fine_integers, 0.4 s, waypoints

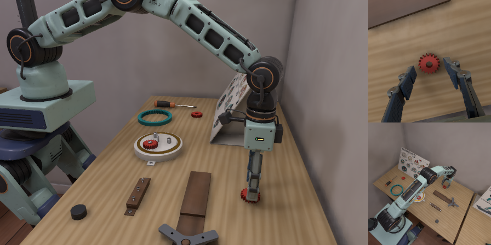R 663 -132 44, 0 0 -100, 2 100 0, 62. Base. Camera 600 -701 466, -17 89 -42, 98 19 -1
66270,-13216,4369,-327,-31401,-9,6199,0,0,0

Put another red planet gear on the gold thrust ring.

66293,-13265,3527,-319,-31416,-2,5902,-4,6,0
